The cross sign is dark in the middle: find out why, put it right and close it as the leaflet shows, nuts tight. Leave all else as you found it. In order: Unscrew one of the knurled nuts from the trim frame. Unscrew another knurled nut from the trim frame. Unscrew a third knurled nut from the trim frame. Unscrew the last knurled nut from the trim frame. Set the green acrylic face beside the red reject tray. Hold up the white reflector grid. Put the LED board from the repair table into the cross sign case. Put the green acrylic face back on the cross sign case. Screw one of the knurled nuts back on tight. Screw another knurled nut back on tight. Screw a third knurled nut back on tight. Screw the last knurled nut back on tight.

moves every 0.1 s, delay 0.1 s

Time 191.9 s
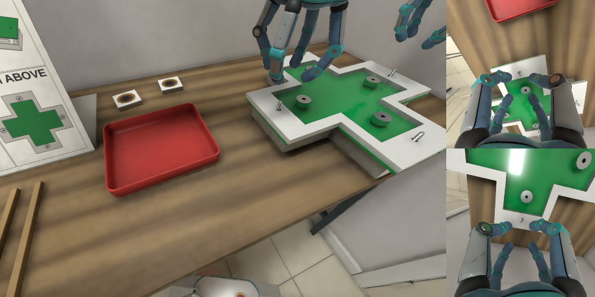C550 R587528340499600500516500599041t500473623i528500623m500527623r473500623e617466274 L522530313500600500420500560041t500527623i528500623m500472623r472500623e450478302 E505549

hold
hold
hold
hold
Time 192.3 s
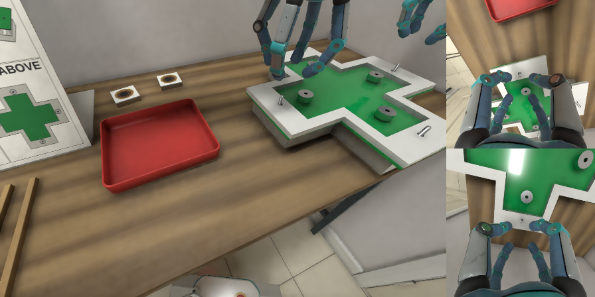C550 R587527340499600500516500599041t500473623i528500623m500527623r473500623e617466274 L522529313500600501420500560041t500527623i528500623m500472623r472500623e450477303 E505549

R497501498 L502500500500511500500
R494502496500499500500 L504501501500523500500
R492503495500498500500 L507502502500533500500
R491503495500498500500 L509502503500540500500
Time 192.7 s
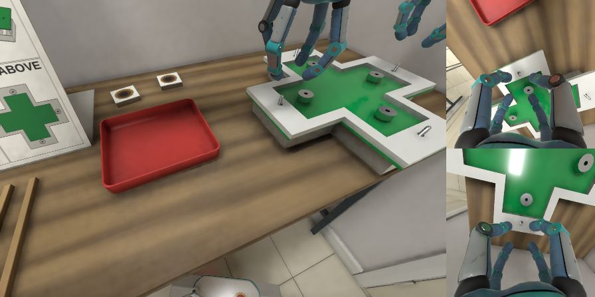C550 R585528339499600500515500599041t500473623i528500623m500527623r473500623e617467274 L523530314500600500441500581041t500527623i528500623m500472623r472500623e451476302 E505549

R490504495500497500500 L510502503500545500500
R488505495500497500500 L510502503500547500500
R487506494500497500500 L510503503501548500500
R487506494501497500500 L511502503501549500500
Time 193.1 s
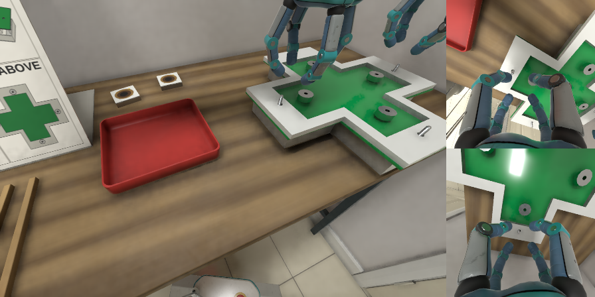C550 R580531337499600500510500599041t500473623i528500623m500527623r473500623e616468275 L528532316500600500505500600041t500527623i528500623m500472623r472500623e456474301 E505549

R488506494501497500500 L511503503500549500500
R489506495500498500500 L510503503500549500500
R491506496500498500500 L510502503500549500500
R493506497500498500500 L510503503501548500500
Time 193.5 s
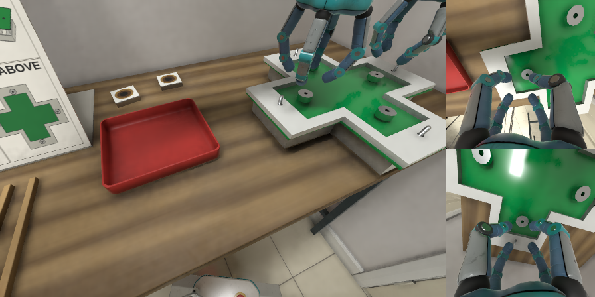C550 R575534336499600500507500600041t500473623i528500623m500527623r473500623e615470275 L532533317500600500570500571041t500527623i528500623m500472623r472500623e462473298 E505549

R496506497 L508506503501544500500
R498506498500499500500 L505508501500540500500
R499505499 L502509500500532500500
R499504499 L501508499500522500500
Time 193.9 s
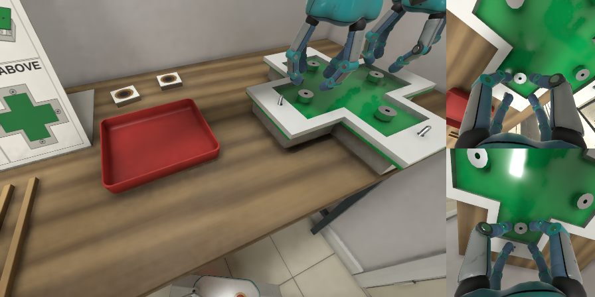C550 R574537335499600500505500600041t500473623i528500623m500527623r473500623e614471276 L535537318500600500598500521041t500527623i528500623m500472623r472500623e466474296 E505549

R500502499 L500505500500512500500
R500500499
L500499499
hold
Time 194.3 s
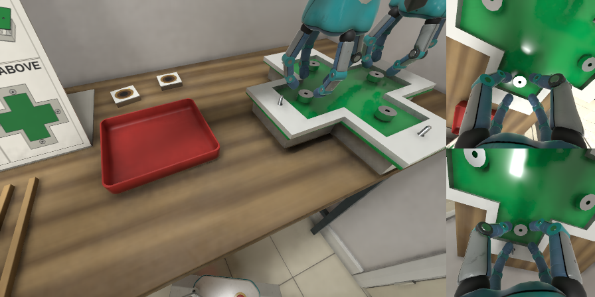C550 R574538335499600500505500600041t500473623i528500623m500527623r473500623e614472276 L535539318500600500599500510041t500527623i528500623m500472623r472500623e467475296 E505549

hold
R500505499 L499505498
R500511499 L499511498
R500513499 L498513498
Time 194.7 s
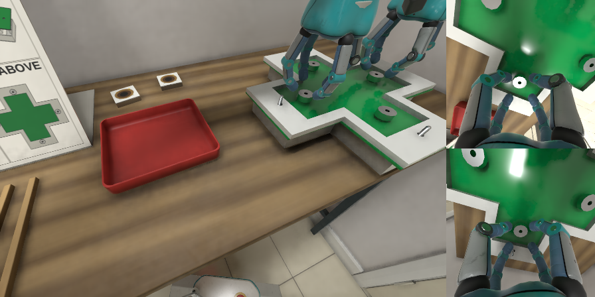C550 R574541335499600500505500600041t500473623i528500623m500527623r473500623e614473276 L535541318500600500599500510041t500527623i528500623m500472623r472500623e466476295 E505549

R499510499 L498511498
R499506499 L499506499
L500501499
hold
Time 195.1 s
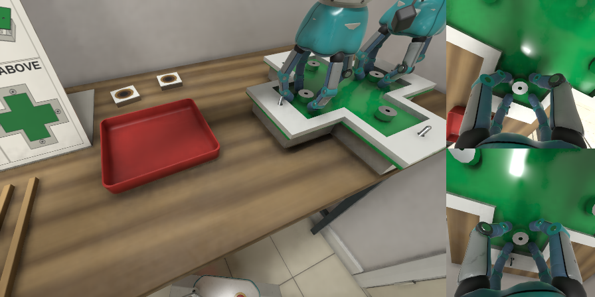C550 R574544335499600500505500600041t500473623i528500623m500527623r473500623e613475276 L534545318500600500599500510041t500527623i528500623m500472623r472500623e466478295 E505549

hold
Rt500503500i496500500m500496500r504500500 Lt500496500i496500500m500504500r504500500
Rt500511500i488500500m500489500r512500500 Lt500489500i488500500m500512500r512500500
Rt500509500i491500500m500491500r509500500 Lt500497499i494500498m500506498r505500498
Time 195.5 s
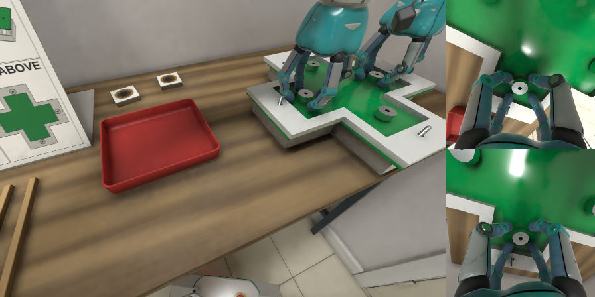C550 R574544335499600500505500600034t500476623i524500623m500524624r476500623e613475276 L534544318500600500599500510033t500523623i524500624m500476623r476500623e466478295 E505549

Rt500504499i493500498m500493498r507500498 Lt500498500i497500500m500503500r503500500
Rt500502500i497500500m500496500r504500500 Lt500498500i498500500m500501500r501500500
Rt500503499i495500498m500494498r505500498 Lt500493498i491500497m500509497r509500497
Rt500509496i487500494m500487494r513500494 Lt500498500i497500500m500503500r503500500
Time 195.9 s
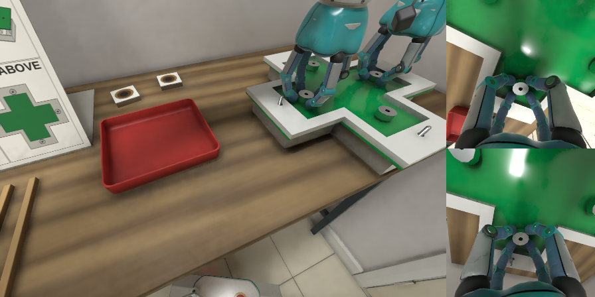C550 R574544335499600500505500600024t500481623i519500623m500518624r482500623e613475276 L534544318500600500599500510023t500518622i519500623m500481623r481500622e466478295 E505549

Rt500513493i480500489m500480489r519500489 Lt500499500i497500499m500502499r502500499
Rr519500490 Lt500494497i491500496m500509496r509500496
Lt500489495i484500492m500516492r516500492
Rt500511495i482500491 Lt500488494i483500491m500517491r517500491
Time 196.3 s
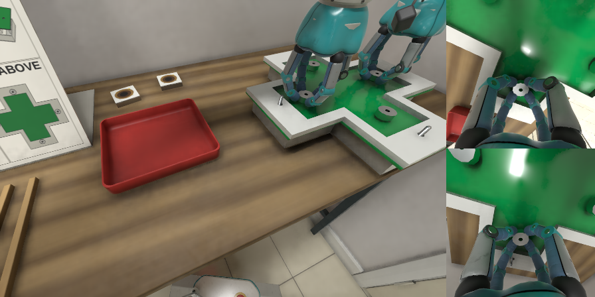C550 R574544335499600500505500600020t500483622i517500622m500516622r484500622e613475276 L534544318500600500599500510020t500517622i517500622m500484622r483500622e466478295 E505549

hold
hold
hold
R500495499500499500500 L500492499501490500500
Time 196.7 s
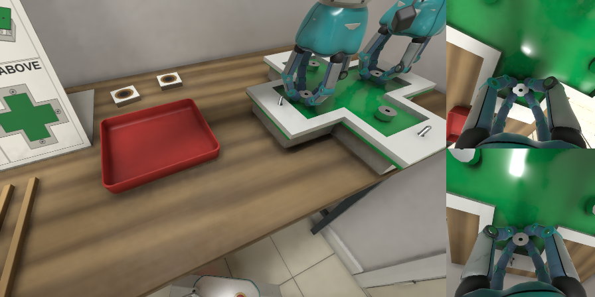C550 R574544335499600500505500600020t500483622i517500622m500516622r484500622e613475276 L534544318500600500599500510019t500516622i516500622m500484622r484500622e466478295 E505549

R500491499 L500486499501479500500
R500489499 L499480499500469500500
R500488499 L499478498500462499500e495494504
R501487500500499500500 L497481498500458500500e493498503
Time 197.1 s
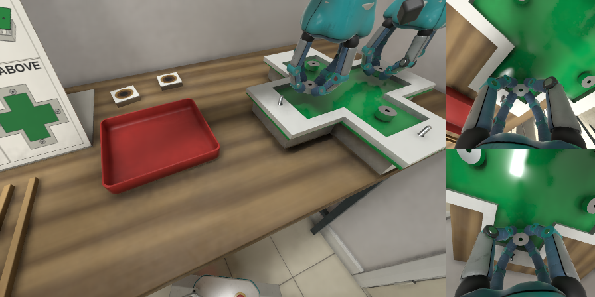C550 R574541335499600500504500600020t500483622i517500622m500516622r484500622e614473276 L534538318500600501586500551019t500516622i516500622m500484622r484500622e465475297 E505549

R503487501 L494487496500455500500e493498505
R505488501500499500500 L492492495500454500500e489501505
R507488502500498500500 L490495495500454500500e487503505
R509489503 L490497495500453500500e489502505
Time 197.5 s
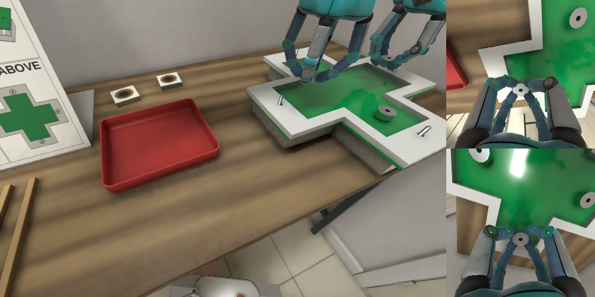C550 R576536336499600500502500600020t500483622i517500622m500516622r484500622e615471276 L531534316500600501536500593019t500516622i516500622m500484622r484500622e460476299 E505549

R510491504500498500500 L490498495500453500500e488504504
R512493505 L491497494500454500500e489506503
R512494505500498500500 L491497494500454500500e489504503
R511496504 L491497494500453500500
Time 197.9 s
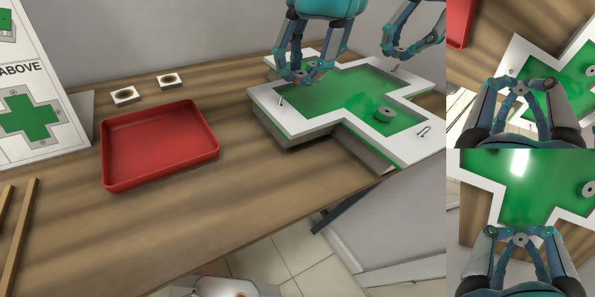C550 R581534338499600500500500600020t500483622i517500622m500516622r484500622e615469275 L527534314500600501469499595019t500516622i516500622m500484622r484500622e456477300 E505549

R510496504501498499500 L490497495500454500500
R509496504 L491497495500458499500
R508497503500499500500 L492497496500463499500
R507497502 L494497496500471500500
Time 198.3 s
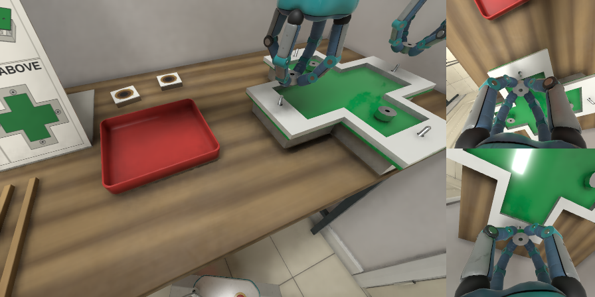C550 R585533340500600500497500600020t500483622i517500622m500516622r484500622e616469275 L523533313500600501419500559019t500516622i516500622m500484622r484500622e451479302 E505549

R505497501500499500500 L496497497500479500500
R503498500 L498498498500489500500
hold
hold
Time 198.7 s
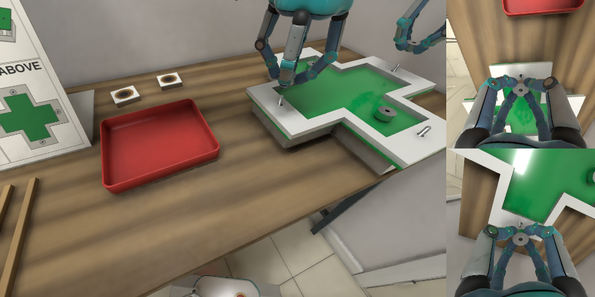C550 R586532341500600500497500600020t500483622i517500622m500516622r484500622e616469275 L522533312500600501409500542019t500516622i516500622m500484622r484500622e450479302 E505549

hold
hold
Le500496501
Le500486503
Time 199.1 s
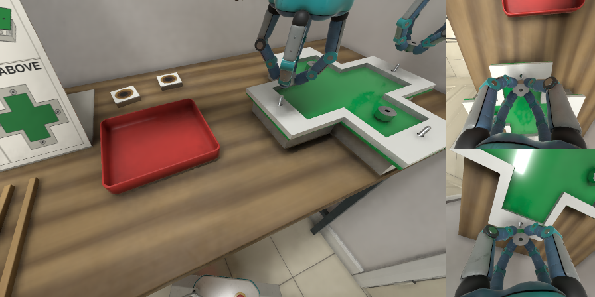C550 R586533341500600500497500600020t500483622i517500622m500516622r484500622e616469275 L522533312500600500409500542019t500516622i516500622m500484622r484500622e450479302 E505549

L500498499e500478504
Le503473504
Le504473503
Le502481501
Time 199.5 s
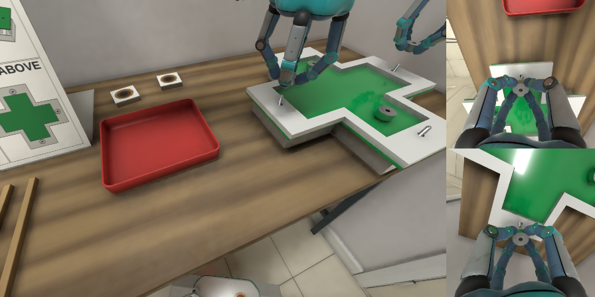C550 R586532341500600500497500600020t500483622i517500622m500516622r484500622e616469275 L522532312500600501409500542019t500516622i516500622m500484622r484500622e451468303 E505549

hold
hold
R500499499
hold
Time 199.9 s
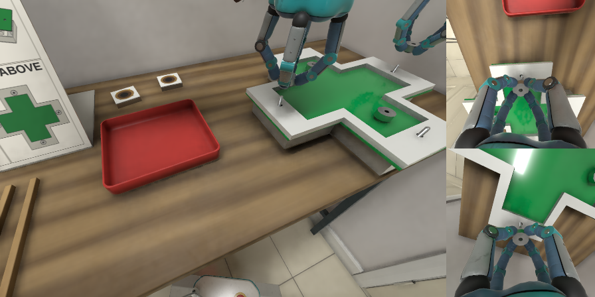C550 R586533341500600500497500600020t500483622i517500622m500516622r484500622e616469275 L522533312500600501409500542019t500516622i516500622m500484622r484500622e451467303 E505549

hold
R499502499 L500502499
R500507499 L501507501
R500509499 L501509502
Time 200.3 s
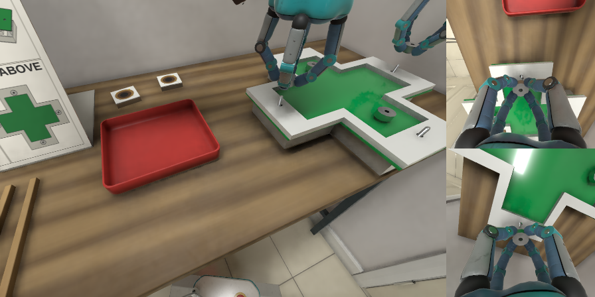C550 R586534341500600500497500600020t500483622i517500622m500516622r484500622e615470275 L522535312500600501409500542019t500516622i516500622m500484622r484500622e451468303 E505549

R500508500 L500508501
R499506499 L499506500
R499504499 L499505500
R500504499 L500504500
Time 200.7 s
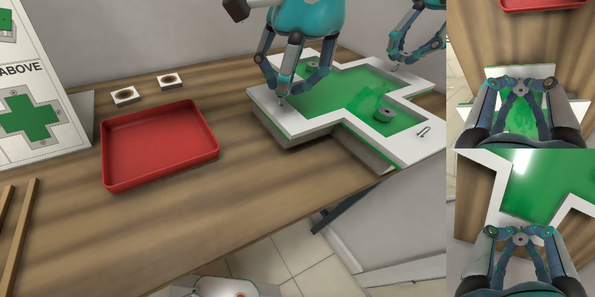C550 R586538341500600500497500600020t500483622i517500622m500516622r484500622e615472275 L522538313500600500409500542019t500516622i516500622m500484622r484500622e451470303 E505549

R501504499 L500504499
R500504499 L500504499
R500504499 L500503499
R500504499 L501502499
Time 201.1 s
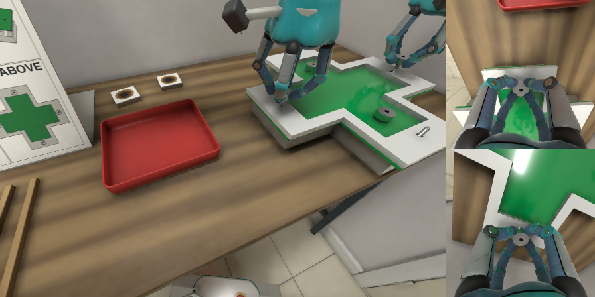C550 R586539341500600500497500600020t500483622i517500622m500516622r484500622e615472276 L522540313500600501409500542019t500516622i516500622m500484622r484500622e452471303 E505549

R500504499
hold
L500499500
hold
R500501499i482501490m501482490r517501491
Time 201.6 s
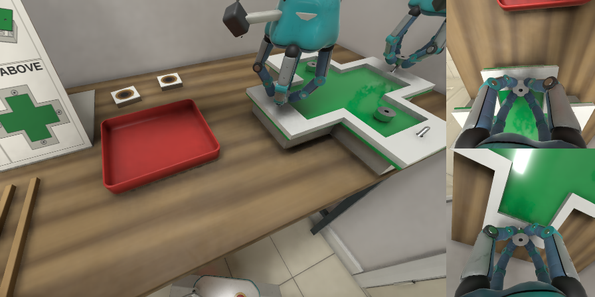C550 R586539341500600500497500600020t500483622i517500622m500516622r484500622e615472276 L522541313500600501409500542019t500516622i516500622m500484622r484500622e452471303 E505549

R500496499500501500500
R500493499500509500500
R500491499500521500500 L500498499
R500490499500532500500
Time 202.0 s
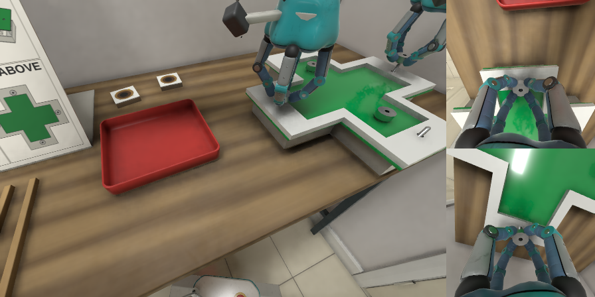C550 R586537341500600500512500599020t500483622i517500622m500516622r484500622e615471275 L522541313500600501409500542019t500516622i516500622m500484622r484500622e452471303 E505549

R500491499500539500500
R500492499500542501500
R500492499500542501500
R500492499500541500500 Li484501491m500515492r515501492
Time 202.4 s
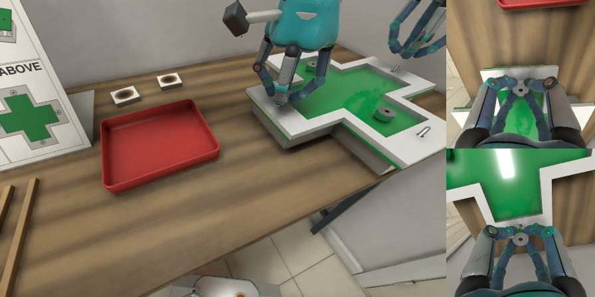C550 R586534341499600500566500576020t500483622i517500622m500516622r484500622e615470275 L522541313500600501409500542019t500516622i516500622m500484622r484500622e452471303 E505549

R500493499500538500500
R500495499500526500500
R500497499500511500500
hold
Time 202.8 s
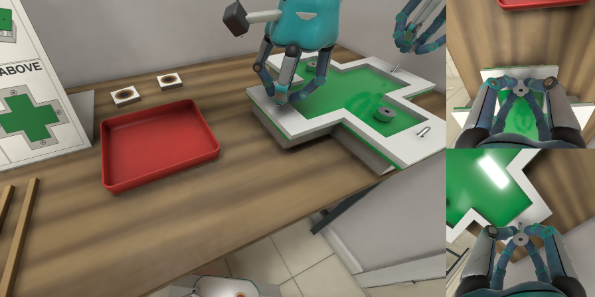C550 R586533341500600501589500545020t500483622i517500622m500516622r484500622e616470275 L522541313500600501409500542019t500516622i516500622m500484622r484500622e452471303 E505549

hold
hold
R499503498
R499507498
R499509498
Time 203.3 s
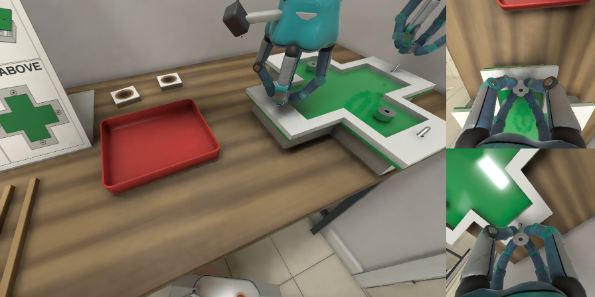C550 R586534341500600501589500545020t500483622i517500622m500516622r484500622e616470275 L522541313500600501409500542019t500516622i516500622m500484622r484500622e452471303 E505549

R500507498 Li484501491r516501492
R500505498 Li484501491r516501492
R500504499 Li484501491r516501492
R500504499 Li484501492r516501492
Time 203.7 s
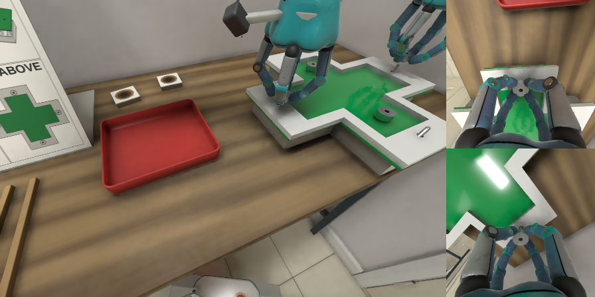C550 R586538340500600501589500545020t500483622i517500622m500516622r484500622e615472275 L522541313500600501409500542019t500516622i516500622m500484622r484500622e452471303 E505549

R500503499 Li484501492r516501492
R500503499 Li484501492r516501492
R500503499 Li484501491r516501492
Li484501491r516501492
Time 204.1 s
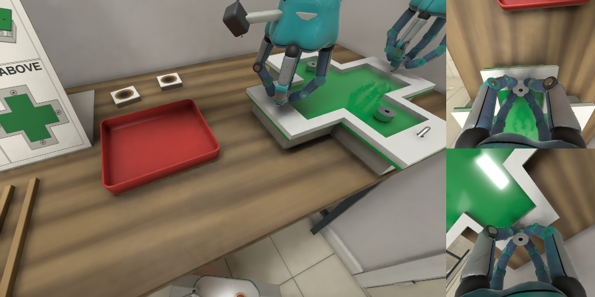C550 R586540340500600501589500545020t500483622i517500622m500516622r484500622e615473275 L522541313500600501409500542019t500516622i516500622m500484622r484500622e452471303 E505549

Li484501491r516501492
Li484501492r516501492
Li484501492r516501492
R499499499 Li484501492r516501492
R499500499500501500500 L500500499i484501491r516501492
R499501499 L500501499i484501491r516501492
R499502500 L500502499500501500500i484501491r516501492
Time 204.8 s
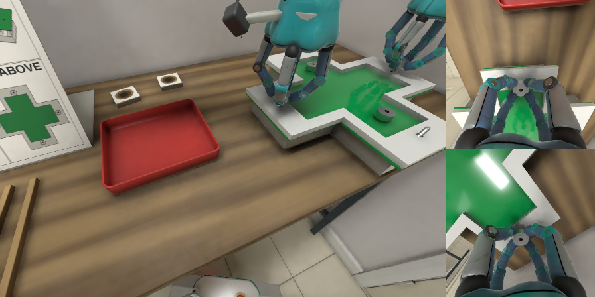C550 R586540340500600501589500545020t500483622i517500622m500516622r484500622e615473275 L522541313500600501409500542019t500516622i516500622m500484622r484500622e452471303 E505549

R499502500500501500500 L500502499i484501492r516501492
R499502499 L500502498500501500500i484501492r516501492
R499502499500504500500 L501502498500505500500i484501492r516501492
R498500500500522501500 L501502498500522500500i484501492r516501492
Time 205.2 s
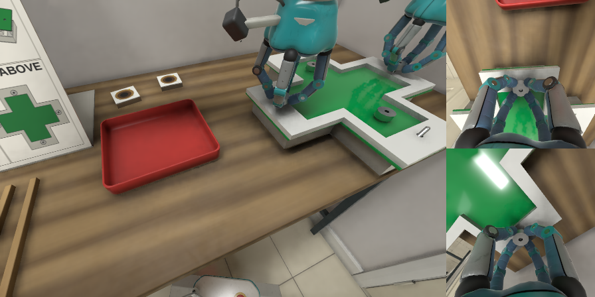C550 R586542341500600500590500543020t500483622i517500622m500516622r484500622e615474275 L522542313500600501410500544019t500517622i516500622m500484621r484500622e452472303 E505549

R498500500500541501500 L500502498500541500500i484502492r516502492
R498500500500550501500t500511494i483501491m501482490r517501491 L501502499500550500500i484502492m500514493r516502492
R498499500500552500500 L501502499500552501500i484502492r516502492
R499499500499552500500 L501502498500553501500t500489494i484502492r515502492
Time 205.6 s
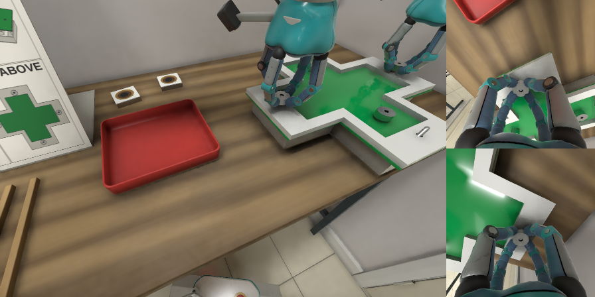C550 R586542341500600501599500486020t500484622i517500622m500517622r484500622e615475275 L522542313500600501449499586019t500517622i516500622m500484621r484500622e452471303 E505549

R499500500499552501500 L501501498499553500500i484502492r515502492
R499500500500553501500 L501501499499553500500i484502491r515502492
R499499499500553500500 L501502498500553500500i484502491r515502492
R499499500500552500500i482501491m501481490r517501491 L501501498500553500500i484502492r515502493
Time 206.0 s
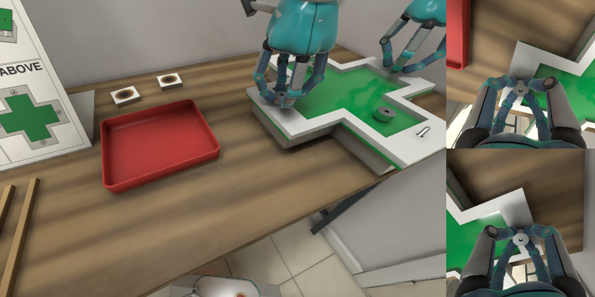C550 R586542341499600500561500421020t500484622i517500622m500517622r484500622e615475275 L522542313500600500523500597019t500516621i516500622m500484621r484500621e453471303 E505549

R499500500500552500500i482501491m501481490r517501491 L501501498500553500500i483502492r515502493
R499499499500553500500i482501491m501481490r517501491 L501501498500553500500i484502492m500515493r515502493
R499499499500553501500i482501491m501481490r517501491 L501501498500553500500i483502492r515502493
R499500500500552501500i482501491m501482490r517501491 L501501498500553500500i483502491r515502492
